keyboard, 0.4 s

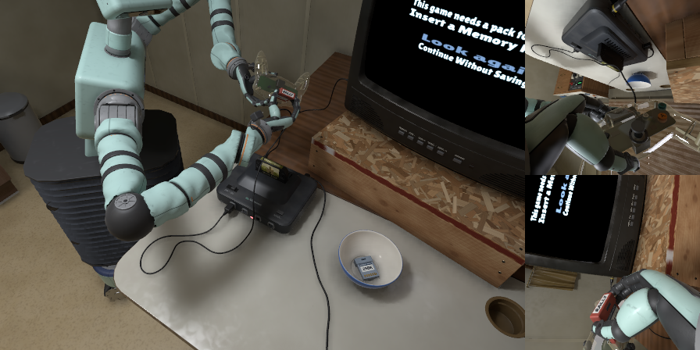R 60 523 771, 12 -39 92, 89 46 8, 37, tips 14 15 105, 18 65 105, 4 64 105. L 23 533 824, 83 -31 -47, 22 -58 78, 64, tips 14 -2 105, 18 -79 105, 4 -79 105. Camera 806, 0 73 68, 100 0 0

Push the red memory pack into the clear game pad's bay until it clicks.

R> a2 f1 w1 x15 middle 1 1 1 L> x15
